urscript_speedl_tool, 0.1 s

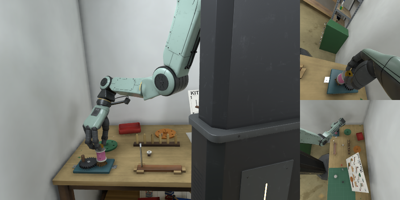R -235 447 848, -1 100 1, -49 1 -87, 18, tips 20 38 148, 31 75 149, 7 76 149, -13 52 68. Base. Camera 1321, -1 29 96, 100 5 0

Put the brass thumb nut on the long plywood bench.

speedl(in_tool([0.000, 0.000, 0.000, -0.05, 0.06, -1.86]), a=5)
rq_move(247)
set_thumb([0.000, 0.000, 0.000])
set_index([0.000, 0.000, 0.000])
set_middle([0.000, 0.000, 0.000])
set_ring([0.000, 0.000, 0.000])
set_base([0.000, 0.000, 0.00])
